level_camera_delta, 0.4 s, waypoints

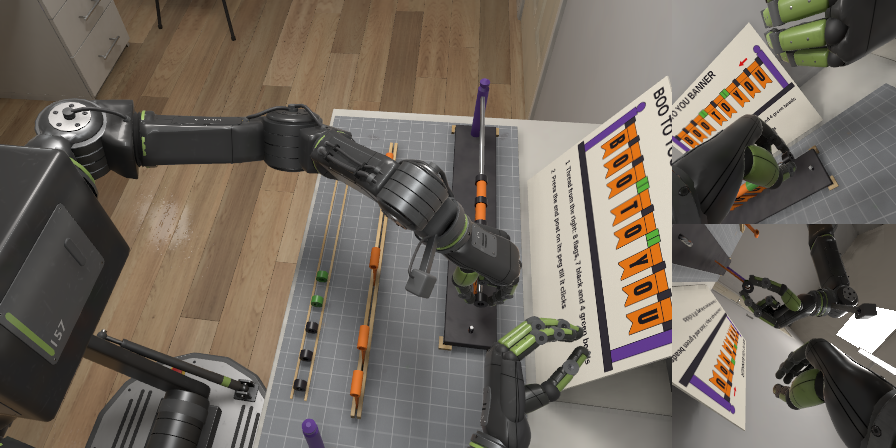R 220 606 256, 91 -12 40, -42 -27 87, 6, tips 15 36 124, 21 58 125, 4 58 125, -13 58 122, -28 60 109. L 152 708 375, 0 100 0, -99 0 16, 5, tips 16 -33 124, 16 -61 126, 7 -45 63, -10 -43 56, -21 -42 51. Base. Camera 844, -6 81 59, 100 7 0

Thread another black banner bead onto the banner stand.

R500500500500500500501i500499500m500500500r500500500l500500500 L499501505500500500495t501489497i501512496m500500500r500500500l500500500 B500500500
